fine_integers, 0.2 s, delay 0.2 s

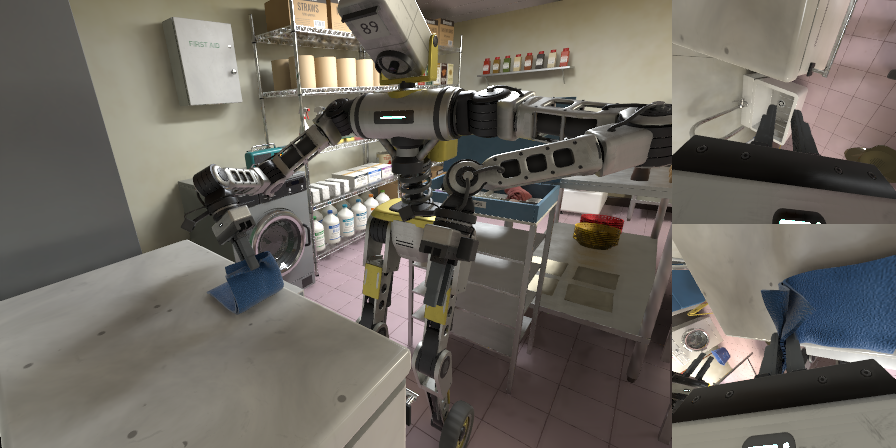R 524 -110 940, 1 53 -85, -4 -85 -53, 7. L 418 271 939, 42 -1 -91, -90 3 -42, 22. Base. Camera 890 481 1266, -70 -63 -34, -65 76 -6
52417,-10955,93958,-25878,507,-56,732,41794,27100,93858,-19459,20150,-4465,2176,0,0,0

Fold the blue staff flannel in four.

52348,-12904,93708,-25004,479,-117,604,41815,27104,93835,-19459,20150,-4465,2176,0,4,-2
